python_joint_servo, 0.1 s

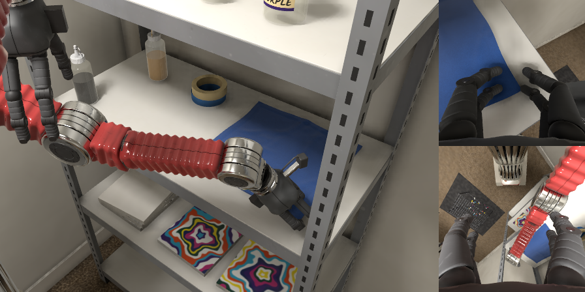R joints 119 15 -79 103 121 -100 3, 338 14 1323, 0 0 -100, 0 100 0, 126, tips 18 -74 147, 18 74 147, -18 74 147, -18 -74 147. L joints 58 -14 -23 40 -13 -68 133, 766 50 974, 60 15 -79, 24 -97 0, 34, tips 18 25 147, 18 -25 147, -18 -25 146, -18 24 147. Torso joints 546. Camera 516 -510 1669, 10 74 -66, 99 -13 0
right.servo_j([2.078, 0.263, -1.379, 1.793, 2.115, -1.753, 0.056])
right.gripper.move(0.126)
right.move_thumb(0.018, -0.074, 0.147)
right.move_index(0.018, 0.074, 0.147)
right.move_middle(-0.018, 0.074, 0.147)
right.move_ring(-0.018, -0.074, 0.147)
left.servo_j([1.004, -0.236, -0.396, 0.703, -0.229, -1.179, 2.314])
left.gripper.move(0.034)
left.move_thumb(0.018, 0.025, 0.147)
left.move_index(0.018, -0.025, 0.147)
left.move_middle(-0.018, -0.025, 0.146)
left.move_ring(-0.018, 0.024, 0.147)
torso.move(0.546)

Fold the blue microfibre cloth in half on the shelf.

right.servo_j([2.078, 0.263, -1.379, 1.791, 2.115, -1.754, 0.055])
left.servo_j([0.994, -0.230, -0.394, 0.714, -0.225, -1.179, 2.312])
left.gripper.move(0.021)
left.move_thumb(0.018, 0.020, 0.146)
left.move_index(0.018, -0.019, 0.145)
left.move_middle(-0.018, -0.020, 0.145)
left.move_ring(-0.018, 0.019, 0.145)
